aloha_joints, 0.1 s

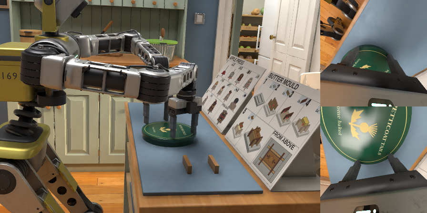R joints 84 13 -88 79 -96 89 127, 476 -11 61, 0 0 -100, 86 50 0, 80. L joints 95 40 -103 113 -90 79 13, 394 132 60, 0 0 -100, 86 50 0, 80. Torso joints 351. Base. Camera 274 -1185 471, 10 96 -26, 100 -9 5
[1.660, 0.690, -1.800, 1.970, -1.574, 1.386, 0.228, 0.73, 1.469, 0.219, -1.543, 1.384, -1.671, 1.557, 2.209, 0.73, 0.351, 0.000, 0.000, 0.000]

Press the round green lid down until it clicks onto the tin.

[1.660, 0.755, -1.809, 2.022, -1.591, 1.384, 0.217, 0.73, 1.465, 0.256, -1.543, 1.371, -1.672, 1.550, 2.159, 0.73, 0.351, 0.000, 0.000, 0.000]
